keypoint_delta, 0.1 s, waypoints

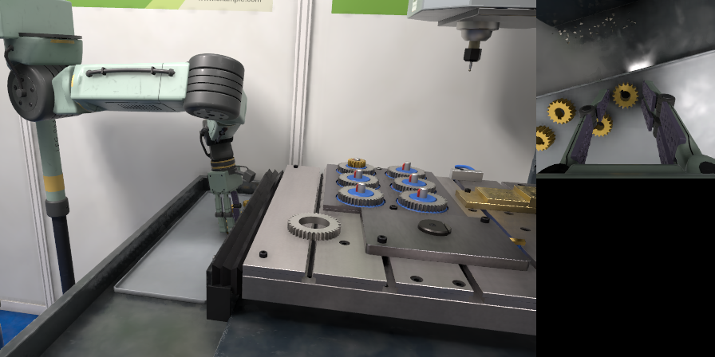R -78 437 1013, 17 98 -8, -41 0 -91, 47. Base. Camera 1111, 1 29 96, 100 -4 0

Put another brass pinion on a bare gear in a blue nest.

R499504500502500500502501500 B501500500
